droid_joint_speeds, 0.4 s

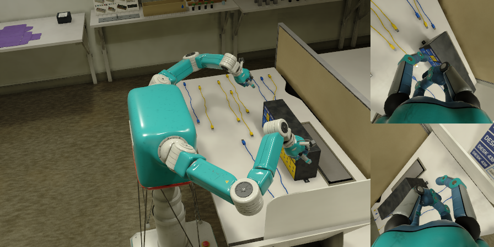R joints 64 78 -38 118 -112 81 53, 532 -336 1025, 64 -1 -77, -77 0 -64, 0, tips 0 14 100, 19 0 123, 0 -15 79, -18 0 123. L joints 69 64 -42 119 -123 98 72, 532 284 1011, 62 13 -77, 75 16 64, 0, tips 0 -15 98, 18 0 123, 0 16 75, -18 0 123. Torso joints 362. Base. Camera -98 -1352 2014, 13 80 -58, 98 -21 -7

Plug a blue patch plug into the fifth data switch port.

[0.00, 0.00, 0.00, 0.00, 0.00, 0.00, 0.00, 1.00, 0.000, 0.000, 0.000, 0.000, 0.000, 0.000, 0.000, 0.000, 0.000, 0.000, 0.000, 0.000, 0.57, -0.71, -1.18, -0.41, -0.14, 0.22, 1.49, 1.00, 0.000, 0.000, 0.000, 0.000, 0.000, 0.000, 0.000, 0.000, 0.000, 0.000, 0.000, 0.000, 0.000, 0.000, 0.000, 0.000]
